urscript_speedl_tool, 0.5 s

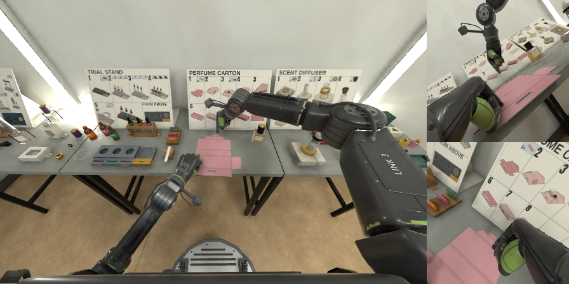R 24 464 498, -18 97 -18, -17 15 97, 0, tips 21 44 80, 18 46 124, 6 44 74, -10 40 66, -22 39 60. L -57 527 359, 29 75 60, -26 66 -71, 0, tips 21 -44 80, 17 -47 124, 6 -43 74, -10 -40 66, -22 -39 60. Base. Camera 537, 0 74 68, 100 0 0

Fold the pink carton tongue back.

speedl(in_tool([0.016, 0.042, 0.010, 0.15, 0.02, 0.06]), a=5) # right
rq_move(255) # right
set_thumb([0.000, 0.000, 0.000]) # right
set_index([0.000, 0.000, 0.000]) # right
set_middle([0.000, 0.000, 0.000]) # right
set_ring([0.000, 0.000, 0.000]) # right
set_little([0.000, 0.000, 0.000]) # right
speedl(in_tool([-0.002, 0.000, 0.001, 0.00, 0.00, 0.00]), a=5) # left
rq_move(255) # left
set_thumb([0.000, 0.000, 0.000]) # left
set_index([0.000, -0.002, 0.002]) # left
set_middle([0.000, 0.000, 0.000]) # left
set_ring([0.000, 0.000, 0.000]) # left
set_little([0.000, 0.000, 0.000]) # left
set_base([0.000, 0.000, 0.000])
